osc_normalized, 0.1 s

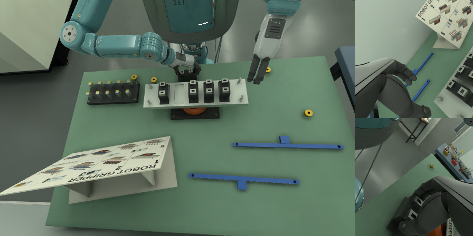R 350 -29 38, 0 0 -100, -10 99 0, 48, tips 15 15 124, 21 79 125, 4 79 125. L 492 180 243, 0 0 -100, -97 26 0, 63, tips 15 -8 125, 22 -86 125, 5 -85 125. Base. Camera 808 22 678, -36 -13 -92, -2 99 -13

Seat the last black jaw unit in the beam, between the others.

[0.001, 0.005, 0.048, 0.000, 0.000, 0.000, 0.31, 0.000, 0.000, 0.000, 0.000, 0.000, 0.000, 0.000, 0.000, 0.000, 0.000, 0.000, 0.000, 0.000, 0.000, 0.000, -0.31, 0.000, 0.000, 0.000, 0.000, 0.000, 0.000, 0.000, 0.000, 0.000, 0.000, 0.000, 0.000]
